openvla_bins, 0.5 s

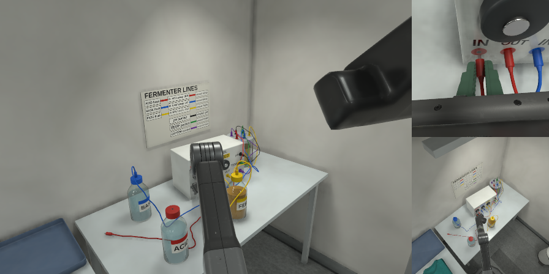R -45 280 1316, -30 44 85, 80 -37 47, 12. Base. Camera 1537, -3 -94 -33

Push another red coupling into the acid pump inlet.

123 125 133 128 128 128 1 128 128 128
